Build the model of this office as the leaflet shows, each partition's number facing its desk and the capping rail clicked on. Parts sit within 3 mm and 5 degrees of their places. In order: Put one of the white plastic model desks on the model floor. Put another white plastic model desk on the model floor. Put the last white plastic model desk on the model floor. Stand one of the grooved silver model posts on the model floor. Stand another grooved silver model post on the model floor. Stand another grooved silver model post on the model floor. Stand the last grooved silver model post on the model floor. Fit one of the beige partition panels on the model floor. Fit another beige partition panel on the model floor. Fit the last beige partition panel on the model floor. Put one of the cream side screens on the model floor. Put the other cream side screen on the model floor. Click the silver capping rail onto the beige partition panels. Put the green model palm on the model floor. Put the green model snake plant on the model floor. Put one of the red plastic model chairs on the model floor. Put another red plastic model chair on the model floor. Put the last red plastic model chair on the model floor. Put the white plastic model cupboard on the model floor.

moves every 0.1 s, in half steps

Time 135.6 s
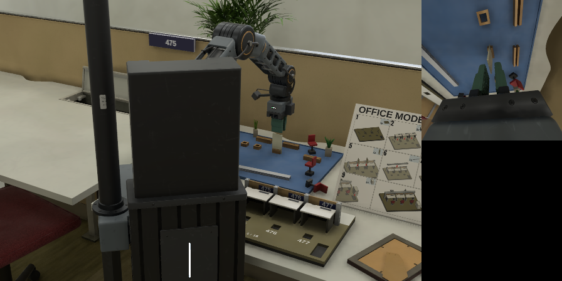C523 R556679699500600500550500587015e514587639

R494506498501500498500
R491514495
R493520496501500498500
R501522498
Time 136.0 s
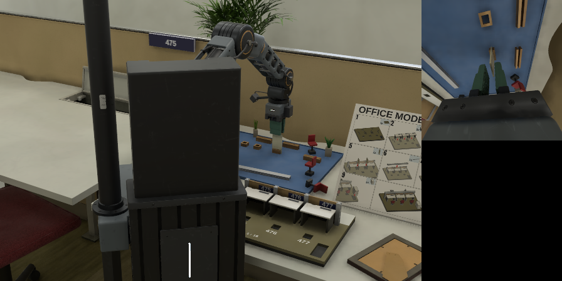C523 R555682699501600500550500587015e514587639

R503518499
R501512498
R501506498
hold
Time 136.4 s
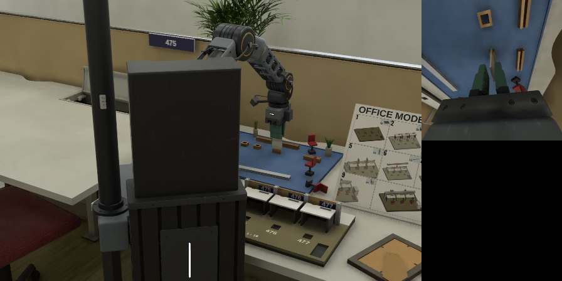C523 R556685698501600500550499587015e515588639

hold
hold
R500500500500500500485
hold
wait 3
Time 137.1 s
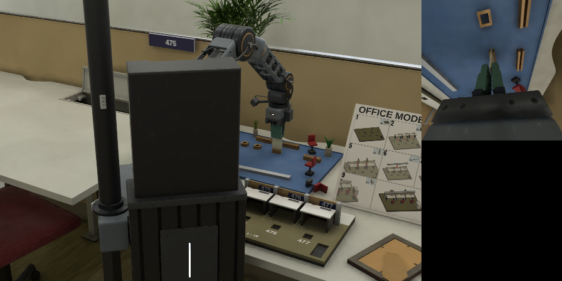C523 R556685698501600500550499587003e515589639

hold
hold
hold
R498498499
R498496499
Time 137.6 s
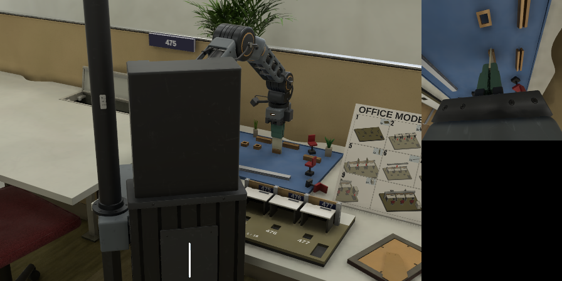C523 R556684699501600500550499587002e515588639

R498490499
R500486500
R500482500
R500480500
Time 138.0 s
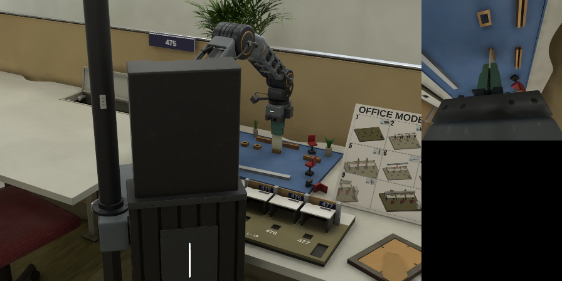C523 R556682699501600500550499587002e514587639

R500482500
R500490500
hold
hold
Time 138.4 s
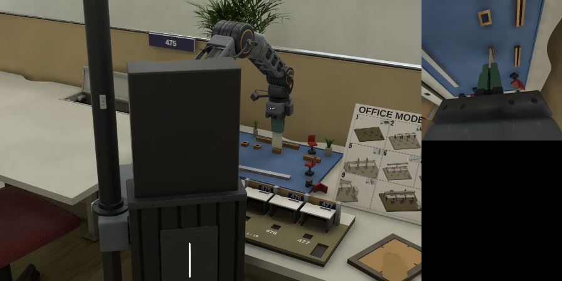C523 R556680699501600500550500587002e514586638

R501484498500502500500
R502466494500506500500
R501446484500510500500
R501434471500516500500
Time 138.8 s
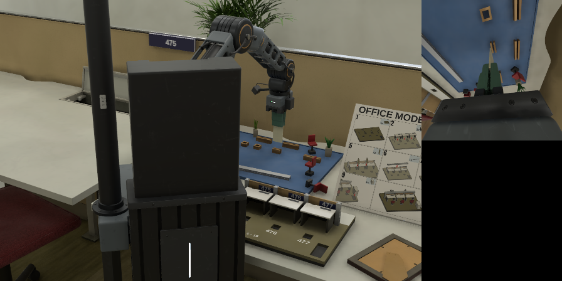C523 R556672696501600500555499584002e513582636

R501432454500522500500
R503440435499526502500
R504452419499532502500
R504462406497538501500
